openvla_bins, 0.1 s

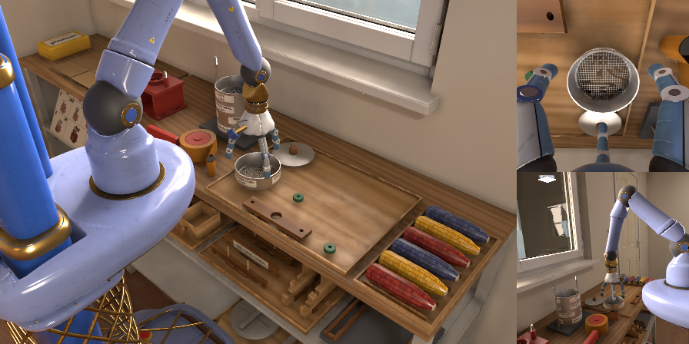R -2 -40 1357, 2 81 59, -31 -56 77, 140, tips 0 -78 147, 68 39 147, -67 39 147. Base. Camera 1591, -2 -81 -59

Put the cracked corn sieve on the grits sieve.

128 131 130 128 129 129 250 128 128 128 128 128 128 128 128 128 128 128 128
